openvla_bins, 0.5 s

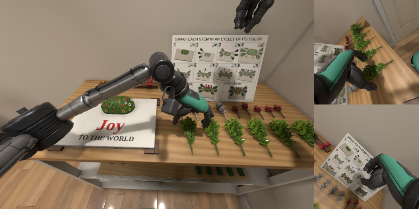R 254 -231 305, -1 66 75, -14 -75 65, 22, tips 15 29 125, 21 65 125, 4 66 125, -12 66 122, -28 68 109. L 113 63 363, 1 69 72, -100 -2 3, 86, tips 15 4 125, 24 -97 125, 6 -97 125, -10 -40 66, -22 -39 60. Base. Head 2 28. Camera 1168, -1 -72 -69

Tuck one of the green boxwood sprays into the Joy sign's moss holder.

128 128 128 128 128 128 58 128 128 128 128 128 128 128 128 128 128 128 128 128 128 128 128 129 129 128 128 128 227 128 128 128 128 128 128 128 128 128 128 128 128 128 128 128 128 128 128 128 128
